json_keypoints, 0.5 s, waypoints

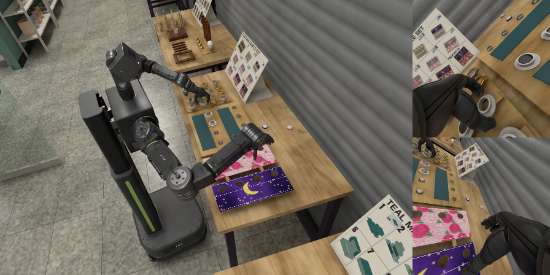R 469 -421 197, 0 0 -100, 82 57 0, 81, tips 13 -10 103, 18 89 104, 3 89 105, -11 90 102, -24 88 86. L 469 250 12, 2 0 -100, -97 25 -2, 54, tips 13 -6 105, 20 -72 105, 5 -72 105, -8 -34 55, -18 -33 50. Base. Camera 46 -1091 1065, 21 69 -70, 91 -40 -13
{"right": {"points": [469.4, -421.3, 317.4, 427.9, -449.5, 197.4, 510.8, -392.6, 197.4], "thumb": [12.6, -10.3, 103.3], "index": [17.7, 89.0, 104.3], "middle": [3.3, 89.5, 105.3], "ring": [-10.5, 89.9, 102.2], "little": [-23.7, 87.8, 85.8]}, "left": {"points": [467.1, 250.8, 132.5, 433.4, 259.3, 11.8, 504.7, 241.2, 13.1], "thumb": [12.5, -6.1, 104.6], "index": [19.6, -72.2, 105.5], "middle": [5.3, -72.4, 105.2], "ring": [-8.0, -33.7, 54.9], "little": [-18.0, -32.9, 50.2]}, "base": [0.0, 0.0, 0.000]}

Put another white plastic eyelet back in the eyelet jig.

{"right": {"points": [469.3, -421.2, 317.4, 427.8, -449.5, 197.4, 510.8, -392.6, 197.4]}, "left": {"points": [467.9, 250.4, 123.7, 434.1, 258.9, 3.1, 505.5, 240.8, 4.3], "thumb": [12.6, -6.1, 104.6], "index": [19.6, -72.4, 105.5], "middle": [5.3, -72.3, 105.2], "ring": [-8.0, -33.7, 55.9], "little": [-17.8, -32.9, 49.5]}}
